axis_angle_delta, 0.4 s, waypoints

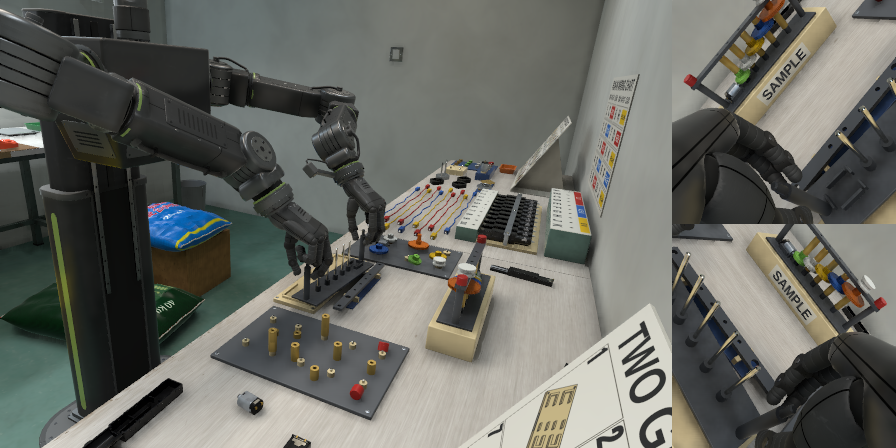R 519 -100 70, 0 0 -100, 95 30 0, 17, tips 13 24 104, 20 55 105, 5 53 105, -8 34 56, -18 33 50. L 539 92 70, 0 0 -100, -98 22 0, 17, tips 13 -24 104, 20 -53 105, 5 -53 105, -9 -34 56, -18 -33 50. Base. Camera 829 -677 377, -39 86 -33, 90 43 6

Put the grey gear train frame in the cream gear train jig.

right position: 0.0 0.0 0.0; gripper: 0.5; thumb: 0.0 0.5 0.0; index: 0.0 -0.7 0.0; middle: 0.0 -0.8 0.0; ring: 0.0 -0.1 0.0; little: -0.1 0.0 0.0
left gripper: 0.4; thumb: 0.0 -0.5 0.0; index: 0.0 0.8 0.0; middle: 0.0 0.8 0.0; ring: 0.0 0.0 0.0; little: 0.0 0.1 0.0
base: 0.0 0.0 0.0
